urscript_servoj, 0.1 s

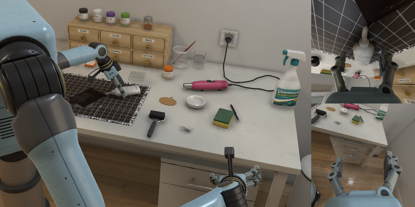R joints 5 32 89 82 -50 101, 546 -312 142, 67 58 -46, 73 -62 29, 104. L joints 19 28 69 39 -64 -27, 556 437 26, 44 -13 -89, 25 97 -2, 88. Torso joints 494. Camera -101 -858 906, 46 70 -55, 85 -52 4
servoj([0.0829, 0.5640, 1.5525, 1.4348, -0.8669, 1.7663]) # right
rq_move(0) # right
servoj([0.3294, 0.4803, 1.1970, 0.6800, -1.1219, -0.4673]) # left
rq_move(39) # left
set_torso([0.494])

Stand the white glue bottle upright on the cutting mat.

servoj([0.3166, 0.4742, 1.1665, 0.7513, -0.9860, -0.5353]) # left
